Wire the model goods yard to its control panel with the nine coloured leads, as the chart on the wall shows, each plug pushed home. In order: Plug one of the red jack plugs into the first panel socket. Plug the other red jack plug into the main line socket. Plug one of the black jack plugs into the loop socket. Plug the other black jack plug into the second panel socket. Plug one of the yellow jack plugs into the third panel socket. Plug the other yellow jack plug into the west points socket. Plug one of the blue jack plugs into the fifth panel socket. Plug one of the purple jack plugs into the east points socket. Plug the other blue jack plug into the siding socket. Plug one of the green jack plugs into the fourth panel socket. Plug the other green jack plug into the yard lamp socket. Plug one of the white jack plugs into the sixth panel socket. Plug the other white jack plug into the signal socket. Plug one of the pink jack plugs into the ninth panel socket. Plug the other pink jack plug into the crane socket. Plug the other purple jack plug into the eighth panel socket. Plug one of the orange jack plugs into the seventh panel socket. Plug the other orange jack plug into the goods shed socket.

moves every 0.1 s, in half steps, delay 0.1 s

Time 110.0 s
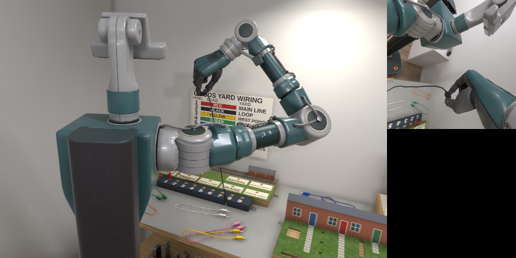C517 R503542485478590538413500451001t515535624i516556626m506545563r490543556l478542551e576556449

R474544517467542487500
R476572516467542492500e505512491
R478590515465540494500t501515495i503484494e510522483
R479600519467540498500t501518494i503481492e509526484
R479604530466542501500t502521493i504478491e506530489
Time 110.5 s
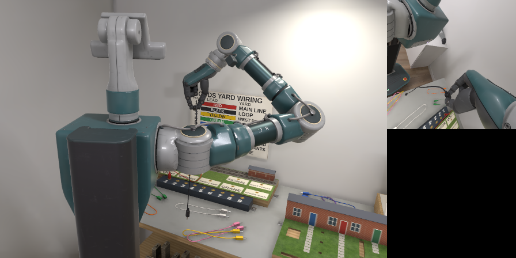C517 R498556490499599512401500488001t515535624i516556626m506545563r490543556l478542551e575556452

R481606555467542502500t502523491i505476489
R482608580467540504500t502526489i505473487
R486610602466540507500t503528487i506471485
R492610615468542511500
R494610621468542512500t504527488e472542548
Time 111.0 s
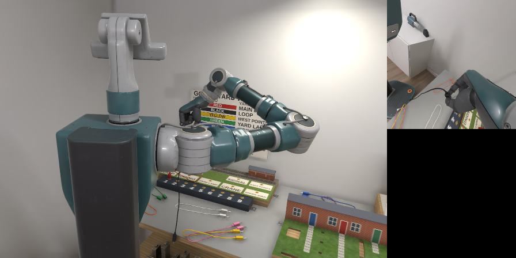C517 R494585506495598480403500526000t514536624i516556626m506545563r490543556l478542551e573565457

R496612622471542514500e466542550
R497612624472542517500e458550553
R497614624473542519500e447558557
R496612622476542520500e437562559
R496612615478540521500e428564556
